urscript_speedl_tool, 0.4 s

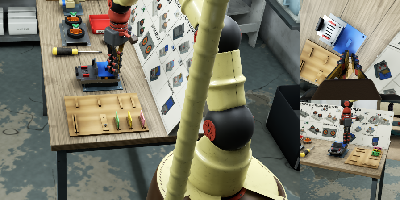R -30 1031 1563, 0 100 0, 68 0 73, 8. Base. Camera 1113, 6 60 80, 100 -10 0

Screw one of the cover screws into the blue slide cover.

speedl(in_tool([-0.002, 0.005, -0.001, 0.00, 0.00, 0.71]), a=5)
rq_move(243)
set_base([0.000, 0.000, 0.000])
